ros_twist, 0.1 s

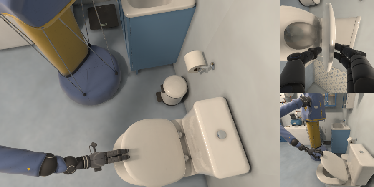R 714 -412 717, 61 62 -49, 35 34 87, 35, tips 0 -29 176, 15 28 178, -15 28 179. Camera 807 -406 1791, -18 28 -94, 83 55 1

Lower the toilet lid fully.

twist: {linear: {x: -0.093, y: -0.087, z: -0.200}, angular: {x: 0.19, y: -0.16, z: -0.07}}
gripper: {position: 0.033}
thumb: {thumb_x: 0.000, thumb_y: 0.000, thumb_z: 0.000}
index: {index_x: 0.000, index_y: 0.000, index_z: 0.000}
middle: {middle_x: 0.000, middle_y: 0.000, middle_z: 0.000}
